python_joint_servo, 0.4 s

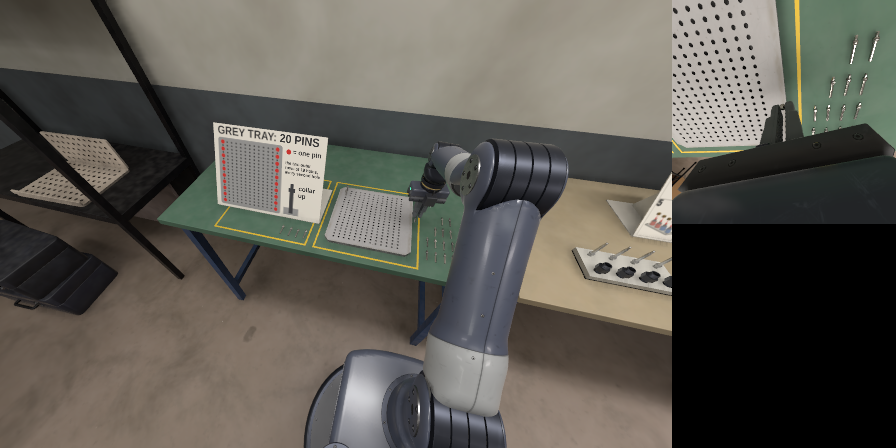R joints -2 48 65 4 68 -10, 606 36 81, -2 6 -100, 20 -98 -6, 7. Torso joints 493. Base. Camera 16 172 665, 62 16 -77, 25 -97 0
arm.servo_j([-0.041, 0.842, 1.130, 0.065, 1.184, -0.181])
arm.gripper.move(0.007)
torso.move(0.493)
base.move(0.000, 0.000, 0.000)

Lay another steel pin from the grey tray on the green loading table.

arm.servo_j([0.025, 0.964, 1.039, -0.003, 1.306, -0.048])
arm.gripper.move(0.005)
